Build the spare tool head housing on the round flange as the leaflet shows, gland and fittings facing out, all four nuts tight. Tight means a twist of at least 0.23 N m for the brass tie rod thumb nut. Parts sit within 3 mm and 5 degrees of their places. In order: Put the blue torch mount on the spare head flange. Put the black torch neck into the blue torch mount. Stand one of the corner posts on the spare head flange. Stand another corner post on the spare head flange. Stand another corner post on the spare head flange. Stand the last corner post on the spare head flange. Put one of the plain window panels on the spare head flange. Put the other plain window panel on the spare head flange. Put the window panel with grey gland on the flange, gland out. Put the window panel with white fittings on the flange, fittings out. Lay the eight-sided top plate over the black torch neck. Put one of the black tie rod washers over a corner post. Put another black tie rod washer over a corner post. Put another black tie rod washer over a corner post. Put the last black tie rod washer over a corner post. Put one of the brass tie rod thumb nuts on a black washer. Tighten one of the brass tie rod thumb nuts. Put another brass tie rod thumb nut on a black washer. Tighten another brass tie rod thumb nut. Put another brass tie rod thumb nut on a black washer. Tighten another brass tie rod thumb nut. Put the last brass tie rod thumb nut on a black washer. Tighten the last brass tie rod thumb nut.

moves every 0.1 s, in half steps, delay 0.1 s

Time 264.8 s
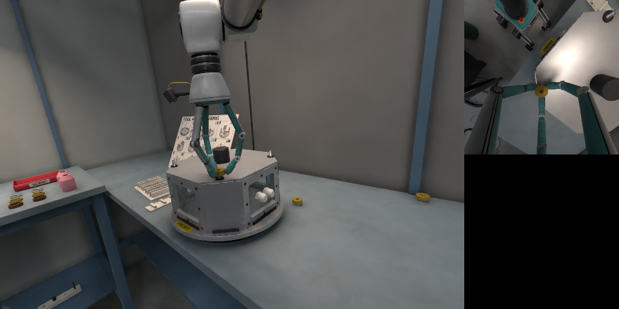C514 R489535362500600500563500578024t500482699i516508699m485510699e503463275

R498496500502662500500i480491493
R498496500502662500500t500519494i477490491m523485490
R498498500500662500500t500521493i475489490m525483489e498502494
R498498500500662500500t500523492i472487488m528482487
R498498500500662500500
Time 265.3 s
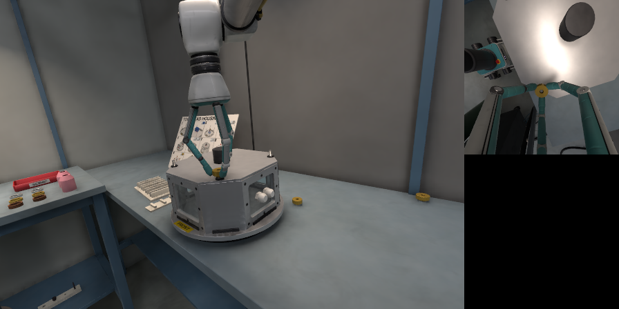C514 R489535362500600501598500482023t500482699i516508699m485510699e503465275

R498498498500662500500
R498496498500664500500
R496496498500664500500
R496498498500664500500e498504496
R496498498500662500500
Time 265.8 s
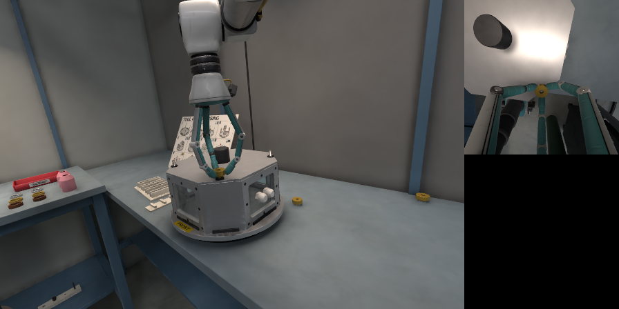C514 R489535362500600500519500402023t500482699i516508699m485509699e503466275

R496498500502662500500i472488488m528482487
R496496500502662500500
R496496500500662500500
R496496500500662500500e500502498
R494498500500662500500
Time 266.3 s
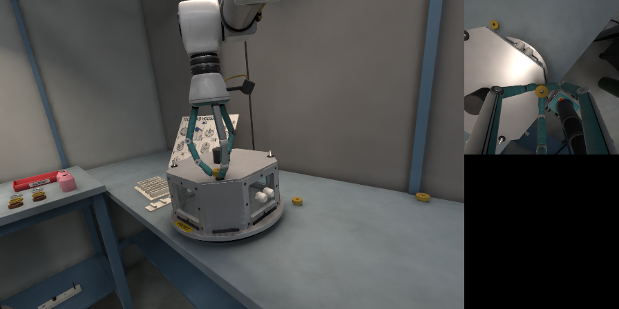C514 R489535362500600501430501429023t500482699i516508699m484509699e502467275

R494496500500662500500
R496496502502662500500
R496496502502662502500
R496498502502664500500
R496498502500664500500
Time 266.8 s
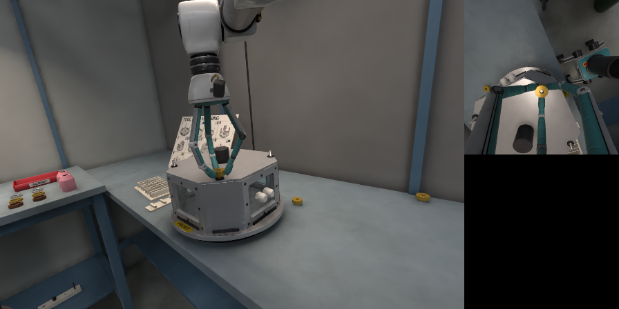C514 R489535362500600501404500529023t500483699i516509699m484509699e502469275

R496496502500656500500t500522492i471488488
R498496502500614500500e500500494
R498496502500568500500
hold
hold
